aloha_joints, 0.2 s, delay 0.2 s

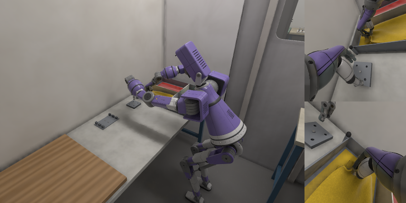R joints 130 30 -114 72 78 -46 45, 691 -145 839, -5 -1 -100, 99 13 -5, 0, tips 16 41 123, 21 56 125, 4 57 125, -13 52 122. L joints 113 11 -53 41 73 -77 -32, 700 67 904, -6 8 -99, -58 81 10, 70, tips 15 -4 125, 21 -89 125, 4 -89 125, -13 -90 122. Torso joints 330. Base. Camera -335 1154 1760, 52 -68 -52, -80 -60 -2
[1.968, 0.194, -0.933, 0.715, 1.272, -1.341, -0.551, 0.73, 0.015, -0.004, 0.125, 0.021, -0.089, 0.125, 0.004, -0.089, 0.125, -0.013, -0.090, 0.122, 2.269, 0.519, -1.981, 1.256, 1.364, -0.802, 0.780, 0.00, 0.016, 0.041, 0.123, 0.021, 0.056, 0.125, 0.004, 0.057, 0.125, -0.013, 0.052, 0.122, 0.330, 0.000, 0.000, 0.000]

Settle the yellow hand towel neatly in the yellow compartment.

[1.968, 0.194, -0.933, 0.714, 1.272, -1.341, -0.552, 0.73, 0.015, -0.004, 0.125, 0.021, -0.089, 0.125, 0.004, -0.089, 0.125, -0.013, -0.090, 0.122, 2.264, 0.534, -1.995, 1.297, 1.274, -0.763, 0.861, 0.00, 0.016, 0.048, 0.121, 0.020, 0.051, 0.122, 0.004, 0.053, 0.124, -0.013, 0.052, 0.122, 0.330, 0.000, 0.000, 0.000]
